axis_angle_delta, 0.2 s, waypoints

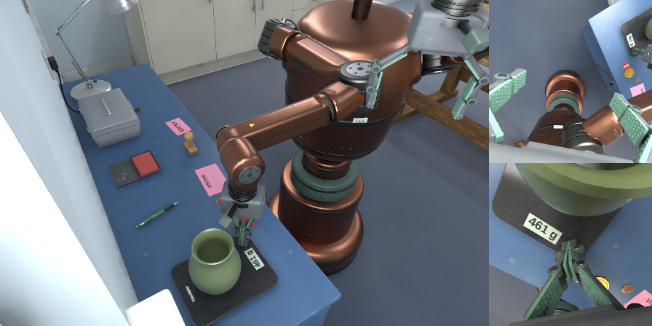R 656 -209 40, 0 0 -100, 7 -100 0, 0. L 561 89 418, 0 0 -100, 0 -100 0, 138. Camera 1134 -84 765, -71 -18 -68, -24 97 0

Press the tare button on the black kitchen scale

right position: 0.0 -0.1 -0.5; rotation: -0.19 -0.96 0.20 0.1; gripper: 0.1
left position: 0.0 0.0 0.0
